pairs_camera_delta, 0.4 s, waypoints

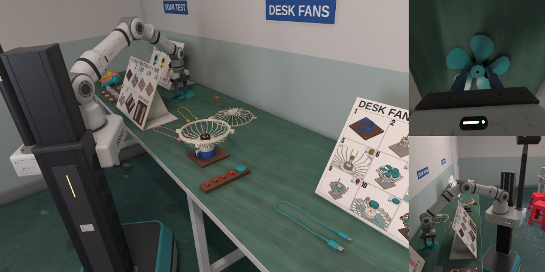R -133 -262 1770, 10 88 47, 76 -37 53, 47. Base. Camera 603, -11 -88 -46

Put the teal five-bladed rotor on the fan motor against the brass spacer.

position x=+0 y=+0 z=+0 rotation rx=-0.6 ry=+0.2 rz=-0.3 grip=-28 | base forward=+0 left=+0 turn_left=+0.0
